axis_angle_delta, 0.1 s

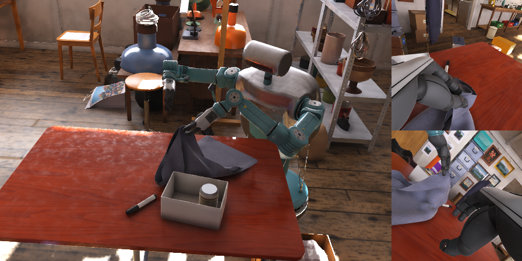R 625 -223 902, 33 33 -88, 63 62 47, 51, tips 15 14 124, 21 80 125, 4 80 125. L 726 11 938, 26 -70 -66, -89 -44 11, 0, tips 14 -36 126, 20 -51 126, 5 -51 125. Camera 1559 921 1684, -59 -61 -52, -74 67 5

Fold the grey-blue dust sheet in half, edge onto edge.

right position: 0.0 0.0 0.0; gripper: 5.1; thumb: 0.0 0.0 0.0; index: 0.0 0.0 0.0; middle: 0.0 0.0 0.0
left position: -3.0 -0.7 0.8; rotation: 0.58 -0.64 -0.51 8.6; thumb: 0.3 -2.2 -0.7; index: 0.0 1.1 -0.4; middle: 0.0 0.5 -0.2
